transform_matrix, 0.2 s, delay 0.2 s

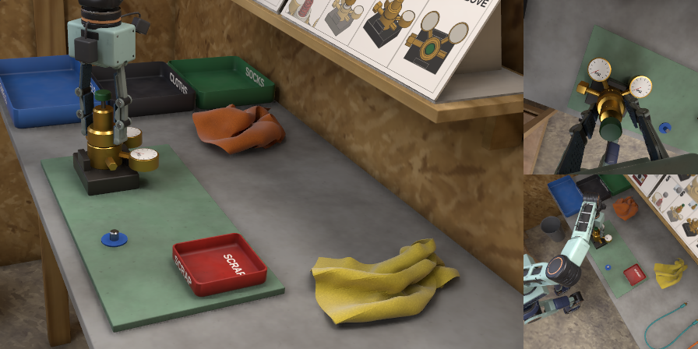R 531 63 112, -1 0 -100, 59 -80 0, 56. Camera 230 -1071 609, 43 79 -44, 89 -45 7
matrix: 0.804 0.595 -0.008 0.531 0.595 -0.804 -0.004 0.063 -0.009 -0.001 -1.000 0.112; gripper: 0.056

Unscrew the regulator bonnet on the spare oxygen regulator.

gripper: 0.067
